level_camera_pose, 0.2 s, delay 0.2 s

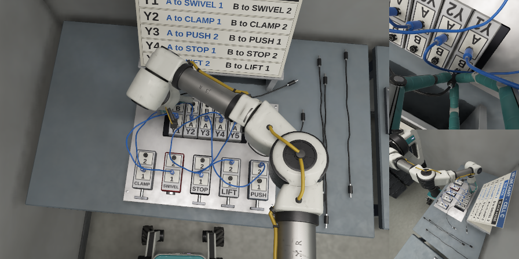R -58 999 347, 17 95 25, -98 13 18, 7, tips 0 -11 198, 7 5 198, -9 5 198. Base. Camera 1083, -1 97 24, 100 1 0
R485750337517595525402513518007t500500500i500500500m500500500 B500500500

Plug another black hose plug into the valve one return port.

R485751337517595525402513518000t500513496i485490494m516490493
